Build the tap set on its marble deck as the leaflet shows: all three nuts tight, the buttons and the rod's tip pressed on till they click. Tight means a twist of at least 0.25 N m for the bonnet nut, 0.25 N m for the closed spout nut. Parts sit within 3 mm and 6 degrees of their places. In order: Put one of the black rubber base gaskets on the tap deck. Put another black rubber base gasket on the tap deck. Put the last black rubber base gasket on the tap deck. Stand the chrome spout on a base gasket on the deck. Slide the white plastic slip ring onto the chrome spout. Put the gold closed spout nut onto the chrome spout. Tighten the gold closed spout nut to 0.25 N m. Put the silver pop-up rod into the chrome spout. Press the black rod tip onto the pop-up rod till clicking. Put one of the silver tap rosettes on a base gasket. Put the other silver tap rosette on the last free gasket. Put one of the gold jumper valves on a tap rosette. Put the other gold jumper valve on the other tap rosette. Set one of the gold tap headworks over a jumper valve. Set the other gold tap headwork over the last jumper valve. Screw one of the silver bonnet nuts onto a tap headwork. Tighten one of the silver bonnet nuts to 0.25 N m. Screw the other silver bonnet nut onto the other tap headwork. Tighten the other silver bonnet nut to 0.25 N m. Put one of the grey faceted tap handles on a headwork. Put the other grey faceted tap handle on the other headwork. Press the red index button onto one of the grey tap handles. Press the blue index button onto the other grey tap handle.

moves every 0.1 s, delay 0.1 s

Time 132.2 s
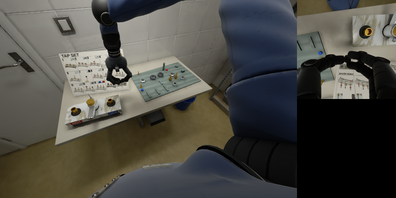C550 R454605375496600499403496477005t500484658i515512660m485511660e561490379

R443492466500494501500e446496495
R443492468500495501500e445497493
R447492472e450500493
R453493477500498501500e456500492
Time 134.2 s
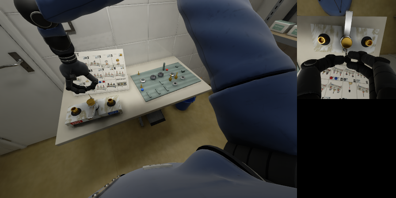C550 R414600354495600498406495467004t500484658i515512660m485511660e522487373

R499505499t500508496m500493497
R500505499t500508496
R500505499i500492496
R499505499
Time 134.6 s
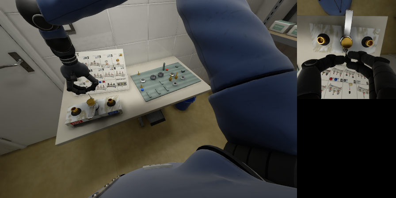C550 R414602354495600498406495467003t500485658i515512660m485510660e521489374

R499505499
R499504498
R499504498
R499505499
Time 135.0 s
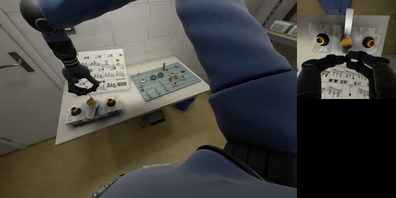C550 R414605354495600498406495467003t500485658i515512660m485510660e521490374

R499505499
R499505499
R500505498
R500505498
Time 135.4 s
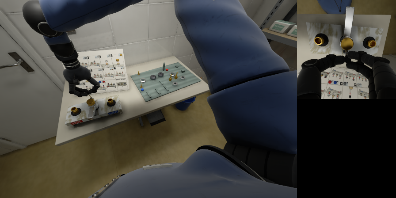C550 R414607354495600498406495467003t500485658i515511660m485510660e520492375

R500507499e498504501
R499507499
R499499499
hold
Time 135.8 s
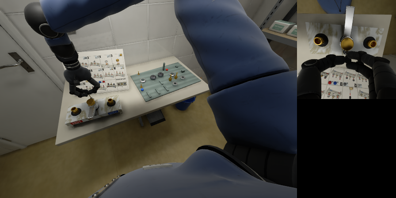C550 R414608354495600499406494467002t500486657i515511659m485510659e520492375

hold
hold
hold
hold
Rt500509496m500493497
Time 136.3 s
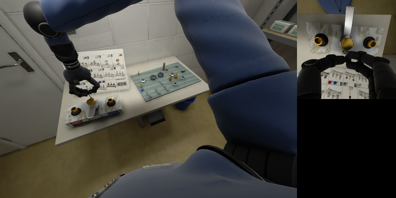C550 R414607354495600498406495467002t500486657i515511659m485510659e520491375

R500503499t500511494i500490495m500491495
R500505499
R500507498
R499507498
R499508499
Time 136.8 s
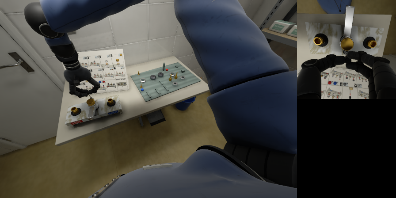C550 R414608354495600498406494467001t500486656i515511658m485509658e520492375

R499508499
R500508498
R500508498
R500508499
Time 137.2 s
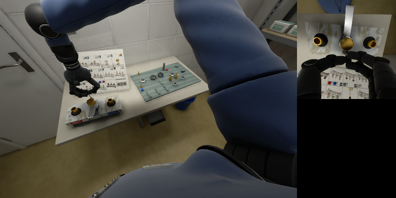C549 R413608354495600498406494467001t500487655i515511658m485509658e520492375

R500508499
hold
hold
R500499499
